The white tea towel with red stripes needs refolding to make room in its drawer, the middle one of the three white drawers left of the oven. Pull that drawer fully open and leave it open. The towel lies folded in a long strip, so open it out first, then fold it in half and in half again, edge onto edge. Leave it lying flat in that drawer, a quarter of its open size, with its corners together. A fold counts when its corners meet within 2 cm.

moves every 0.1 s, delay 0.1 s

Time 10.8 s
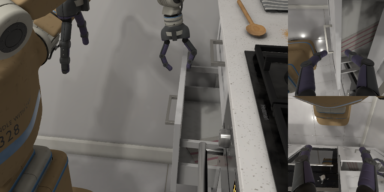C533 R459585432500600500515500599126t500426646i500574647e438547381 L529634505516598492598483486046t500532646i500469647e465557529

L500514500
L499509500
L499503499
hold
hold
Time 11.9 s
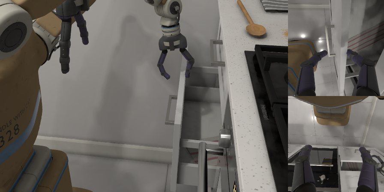C533 R459585432499600500515500599126t500426646i500574647e438547381 L526642506515599492598484486053t500539647i500469647e466562533

L458499512502500509500t500489499
L454499514502500511500t500487499
L454499514502500512500t500485498
L455500513502500512500t500486498e488495506
L456500512502501512500t500488498e486490503
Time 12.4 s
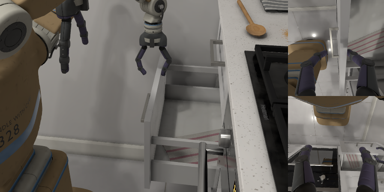C533 R459585432499600500515500599126t500426646i500574647e438547381 L505642512499600495599500485049t500534647i500469647e458561540

L456499512502501511500t500490498e486491503
L456499512502500511500e485490502
L456499513502500512500e487493502
L456499513502500512500e487493501
L456499512502500511500t500494498e487493501
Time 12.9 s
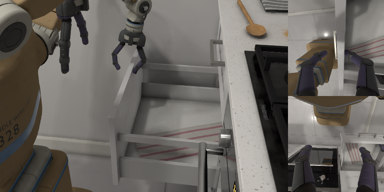C533 R459585432499600500515500599126t500426646i500574647e438547381 L482642519480598498597520484044t500529646i500469647e448556543

L456499512502501511500t500495499e488494502
L456500512502501511500t500496499e489493499
L458500512502500511500e490494498
L466499509502500509500t500497499
L476499507501500507500
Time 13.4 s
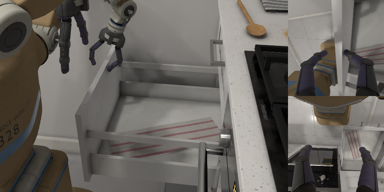C533 R459585432499600500515500599126t500426646i500574647e438547381 L459643525462592501591538484043t500529645i500469647e440553545

L487498503t500499500
Lt500500501
Lt500501501
Lt500502501
hold
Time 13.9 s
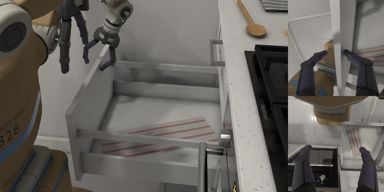C533 R459585432500600500515500599126t500426646i500574647e438547381 L455642527458591501589542485043t500529646i500469647e438553545

Lt500502500
L498499500t500502500
L496499500t500502500
L494498500
L493498500
L493499500
L492499501e498498499
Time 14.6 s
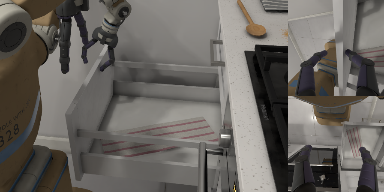C533 R459585432500600500515500599126t500426646i500574647e438547381 L453642527458591501590542484048t500534646i500469647e436553546

L491499501t500496500e497497498
L492499500e498497498
L492499500t500495500e498498498
L492499501t500495499e498498498
L492499501t500494499
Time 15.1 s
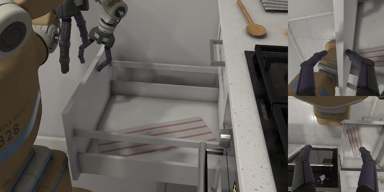C533 R459585432500600500515500599126t500426646i500574647e438547381 L450642527458591501590542484049t500534647i500469647e433552546

L492499500
L492499500t500494499
L492498501
L499499499500500500500t500493499
L501499499t500491499
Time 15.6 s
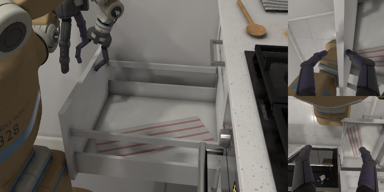C533 R459585432500600500515500599126t500426646i500574647e438547381 L447642528459591501590541484050t500535646i500469647e430552546

Lt500491499
hold
hold
hold
L500496499501500501500
L504493499t500493499
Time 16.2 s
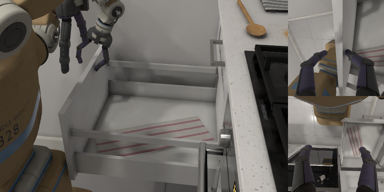C533 R459585432500600500515500599126t500426646i500574647e438547381 L448643528458591501590541484046t500532646i500469647e431552546

L509486498
L514479496t500496499
L524480492500497497500t500503500
L534484487501494494500t500505501
L540492483502492491500t500506501
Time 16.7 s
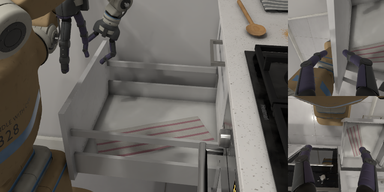C533 R459585432500600500515500599126t500426646i500574647e438547381 L457635525460592501591540487041t500527645i500469647e434547540

L544500479502491489500e523506496
L542512478502491489500e528514502
L539522478501491490500e530518503
L536528478501491490500e532522504
L534530478501491490500e531521500
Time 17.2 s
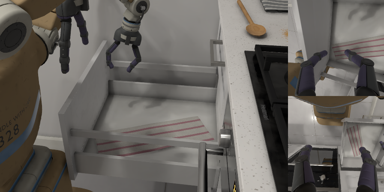C533 R459585432500600500515500599126t500426646i500574647e438547381 L480641514476597499597524503046t500532646i500469647e447551538

L533532477501492490500e533523497
L533532477501492490500e533523493
L533531478501492490500e532525491
L532530479501492490500e530526489
L526524483501493492500e524523491
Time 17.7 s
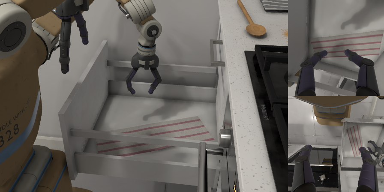C533 R459585432500600500515500599126t500426646i500574647e438547381 L499658502492600500598508518046t500532646i500469647e464562535

L517516488501495494500e517518494
L508508494e509511498
hold
hold
hold
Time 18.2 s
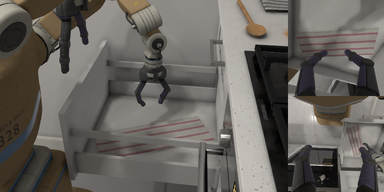C533 R459585432500600500515500599126t500426646i500574647e438547381 L506665498498600501597501524046t500532646i500469647e472569532

R499502499 L499501499
R500509499e505511500 L499508499e501501493
R500517499500500501500e507520500 L499517500e502504490
R500524498e507524499 L499523500e503511490
R499524499e506523500 L499524499500500500500e504514492
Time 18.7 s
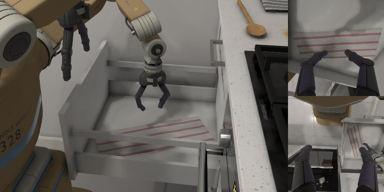C533 R460591432498600500515500599126t500426646i500574647e440551381 L506671498498600501597501524046t500532646i500469647e472570530

R498522499e506523500 L499522500e504516494
R501521499500500501500e508524499 L499518500e503515496
R502518499e509524499 L499512500e500513497
R501509499501500501500e507517499 Le498506497
L499499500500500499500
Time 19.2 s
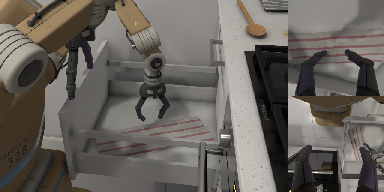C533 R461603432497600500515500599126t500426646i500574647e442563380 L506682498498600501597502524046t500532646i500469647e473577527

hold
hold
hold
hold
L499498499t500504501i500496501
Lt500516503i500483503
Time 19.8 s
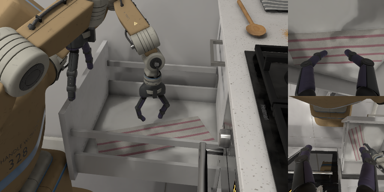C533 R461603432497600501515500599126t500426646i500574647e443564380 L506681498499600501597501524046t500532646i500469647e472577527

Lt500529503i500469502
Lt500534500i500464499
Lt500529497i500472497
Lt500516497i500484497
Lt500508498
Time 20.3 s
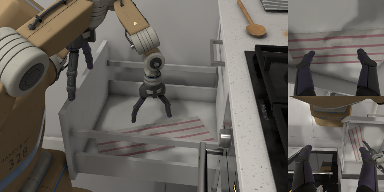C533 R461603432497600501515500599126t500426646i500574647e443564380 L506681498499600501597501524124t500571648i500430648e472577527

Lt500502499
L499500500
L499511499e509512502
L500526498499499499500e515525506
L500532498e516531508
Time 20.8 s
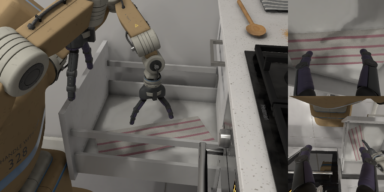C533 R461603432497600501515500599126t500426646i500574647e443564380 L506685498499600501597501524126t500575646i500426647e473579528

L499529499e514530506
L499517499e509520504
hold
hold
hold
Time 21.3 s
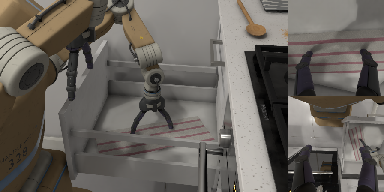C533 R461603432497600501515500599126t500426646i500574647e443564380 L506696498500600500597500525126t500575646i500426647e478590531

L499499500
L499500500
L499502499e503507501
L499502499e503509502
L499502500e503509501
L499502500e503508500
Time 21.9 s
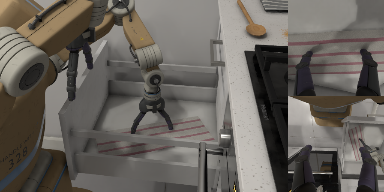C533 R461603432497600501515500599126t500426646i500574647e443564380 L506697498500600500597500525126t500575646i500426647e479592531

R499499499 L500502500
R499499499 L499498500
hold
hold
hold
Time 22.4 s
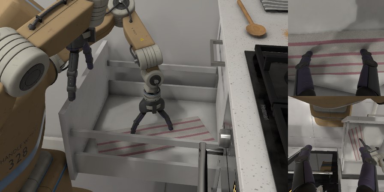C533 R461603432497600501515500599126t500426646i500574647e443564380 L506697498500600500597500525126t500575646i500426647e479593532

hold
Lt500499500
L500499501
L501499506500503500500
L502499513500506500500
L503499520500508500500
L504499525500509500500
L504499527501510500500
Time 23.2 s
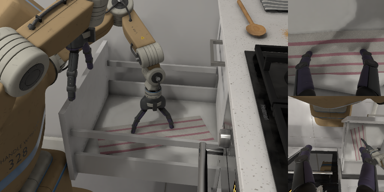C533 R461603432497600501515500599126t500426646i500574647e443564380 L507697503500600499598500517126t500574646i500426647e477593535

L504500527501511500500
L504500526501511500500
L504499526500510500500t500500501i500501500
L504499526500510500500
L504500526501510500500
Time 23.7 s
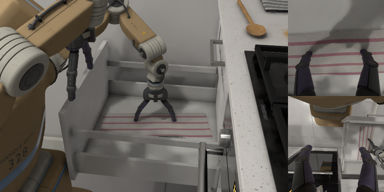C533 R461603432497600501515500599126t500426646i500574647e443564380 L510697517500600500600500498126t500575646i500426647e472594541

L503500520501508500500
L502499513501505500500t500498501
L500499506
L499500502t500498500
hold
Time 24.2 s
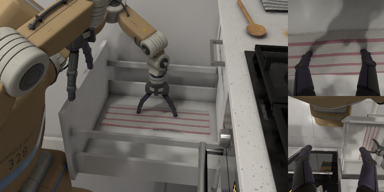C533 R461603432497600501515500599126t500426646i500574647e443564380 L511697527500600500599500485126t500575646i500426647e470594544

L499500500500500500500
hold
hold
L499491500501503500500t500492500i500508500
L499482501500507500500t500487500i500513500
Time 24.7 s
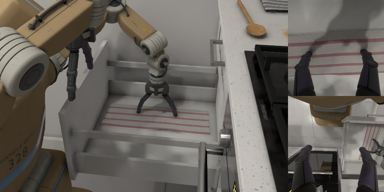C533 R461603432497600501515500599126t500426646i500574647e443564380 L512697527500600500599500485126t500575646i500426646e470594544

L500479502500511500500t500488500i500512500
L500481503500514500500t500491500i500511500
L500486503500516500500t500493500i500512500
L500491503500516500500t500495500i500512500
L500494503501516500500t500495500i500512500
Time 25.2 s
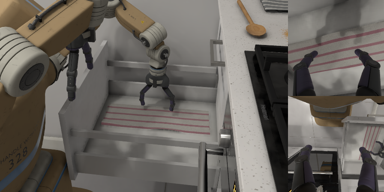C533 R461603432497600501515500599126t500426646i500574647e443564379 L512689529500600500593500464099t500559646i500443647e467589544

L500496504501516500500t500494500i500512496
L500497503500517500500t500493500i500512492
L499498503500516500500t500492500i500513486
L500498503500516500500t500492498i500512487
L500498504500517500500t500492495i500510491
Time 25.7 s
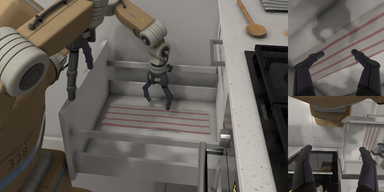C533 R461603432497600501515500599126t500426646i500574647e443564379 L512688531500600500578500437070t500549646i500463639e466587543

L500499504500517500500t500492492i500503496
L500499503500516500500t500491489i500503499
L499499503500516500500t500488488
L500499503500516500500t500490492
L500500504500516500500t500493499i500505499
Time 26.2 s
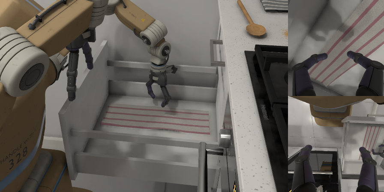C533 R461603432497600501515500599126t500426646i500574647e443564379 L512688533500600500554500416046t500535634i500472631e466586542

L499500504501516500500t500495503i500516494
L500500503500517500500t500503501i500499500
L500500503500516500500t500500497i500496501
L499501503500516500500e503504500
L500502503500516499500t500498498
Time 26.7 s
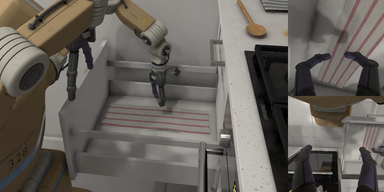C533 R461603432497600501515500599126t500426646i500574647e443564379 L513689535499600500526500403036t500530632i500477629e467586541

L500504504500516499500
L500505504500516500500
L500509503500515500500
L500513502500514500500
L499513502500510500500
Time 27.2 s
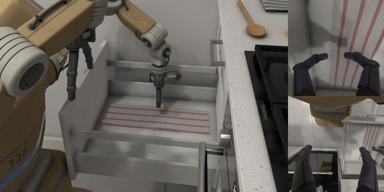C533 R461603432497600501515500599126t500426646i500574647e443564379 L513693537500600500496500400038t500528630i500473630e468587541

L499510501501506499500
L499505500
L499500500500501500500
L499498500
hold
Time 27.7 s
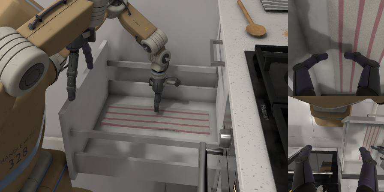C533 R461603432497600501515500599126t500426646i500574647e443564379 L513698538500600501485501401038t500528630i500473630e470590541

L499499500
L499504500
L499508501
L500506501
hold
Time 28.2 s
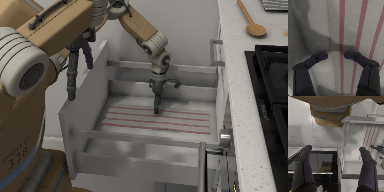C533 R461603432497600501515500599126t500426646i500574647e443564379 L513701538500600500485500401038t500528630i500473630e471591541

hold
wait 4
L499499498t500494500i500505500
L499499497
L499498497
L498498497i500505500
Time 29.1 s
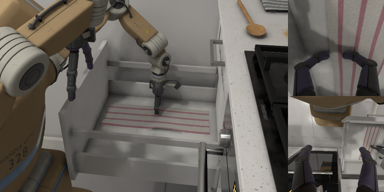C533 R461603432497600501515500599126t500426646i500574647e443564379 L513701537500600500485500401029t500523630i500477630e472592541

L498498496t500499500i500505500
L499498496t500503500
L499498497i500505500
L499499497i500505500
L499498496
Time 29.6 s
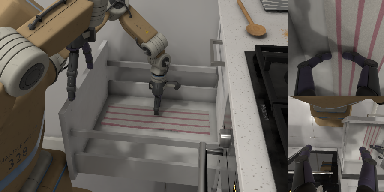C533 R461603432497600501515500599126t500426646i500574647e443564379 L513701536500600501485500401024t500524630i500483630e472591540

L499498496i500505500
L499498496i500505500
L498499497
L498499497i500505500
L499498497i500505500
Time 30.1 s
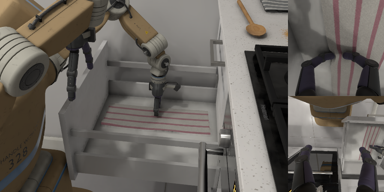C533 R461603432497600501515500599126t500426646i500574647e443564379 L513701534500600501485500401018t500524630i500489630e472591540

L499498497
Li500505500
Li500505500
Li500505500
Li500505500
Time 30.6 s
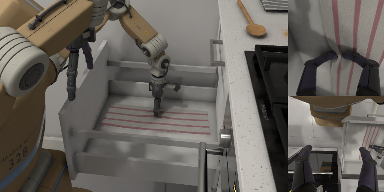C533 R461603432497600501515500599126t500426646i500574647e443564379 L513701533500600500485500401011t500524630i500496631e472591540

Lt500493499i500502498
Lt500491498i500505496
Lt500489498i500507495
hold
Lt500495499
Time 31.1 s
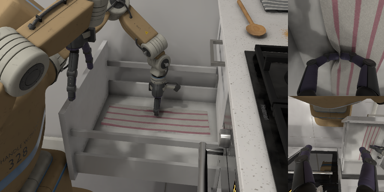C533 R461603432497600501515500599126t500426646i500574647e443564379 L513701533500600500485500401000t500516629i500500629e472591540

Lt500495498i500507497
L499495499t500494498
L499488497i500508496
L499480495
L498473492t500494497
L497470488
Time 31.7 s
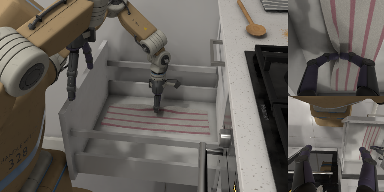C533 R461603432497600501515500599126t500426646i500574647e443564379 L512696532500600501485500401000t500516630i500500630e471588539

L497468482e494486496
L496469477e495490497
L495473472e498492495
L494478468e502496494
L494481464e505497492
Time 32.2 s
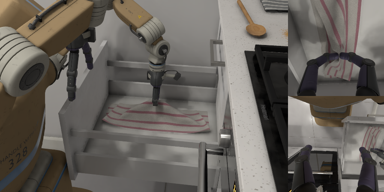C533 R461603432497600501515500599126t500426646i500574647e443564380 L511681520500600501485501401000t500516630i500500630e466580538

L494486462e509500490
L494491461e513505490
L493497460e515507489
L493502461498500500500e516509488
L494507462497500501500e518514490
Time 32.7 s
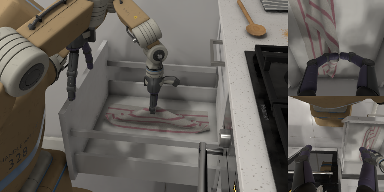C533 R461603432497600501515500599126t500426646i500574647e443564380 L508676500500600501485501401000t500516630i500500630e471581533

L494511463496500501500e520519489
L494516465496500500500e519519488
L494522468496500500500e519522488
L495527472496500500500e519527488
L496530477496500500500e516524490
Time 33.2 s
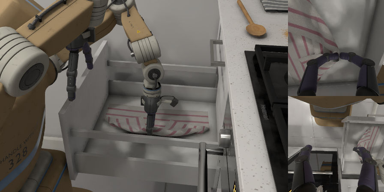C533 R461603432497600501515500599126t500426646i500574647e443564380 L505686481499600495485495401000t500516630i500500630e480589527

L497528483497500500500e513521490
L498522489e510516491
L499512494e506512495
L498504497499500500500e502505499
Le501502502
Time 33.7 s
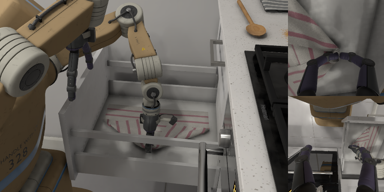C533 R461603432497600501515500599126t500426646i500574647e443564380 L504698474498600492485492401000t500516630i500500630e486599522

L499498500
hold
hold
hold
hold
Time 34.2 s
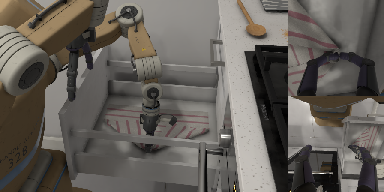C533 R461603432497600501515500599126t500426646i500574647e443563380 L504698474498600491485491401000t500516630i500500630e486599522

Lt500497498i500500498
Lt500504500i500486501
Lt500509501i500477501
Lt500511502i500476501
Lt500507501i500484500
Li500493500
